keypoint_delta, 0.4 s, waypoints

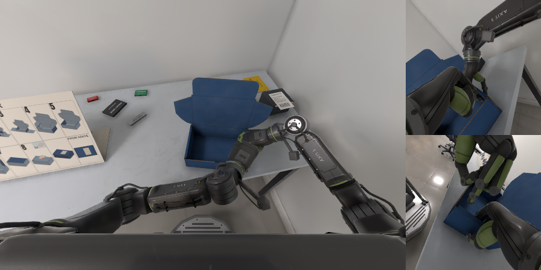R 176 579 311, -12 99 1, -99 -12 8, 9, tips 15 28 122, 21 52 124, 4 52 123, -11 50 117, -28 76 109. L 163 508 255, 27 88 38, -51 47 -72, 0, tips 21 -44 80, 17 -48 125, 6 -44 75, -10 -40 67, -22 -39 60. Base. Head 0 55. Camera 1418, 0 82 57, 100 0 0

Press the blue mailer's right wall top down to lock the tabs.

R499500501497499499506500499t500502499i500500500m500500500r500499500l500500500 L504504501501500501501500501t501500500i500500500m500500500r500500500l500500500 B500500500
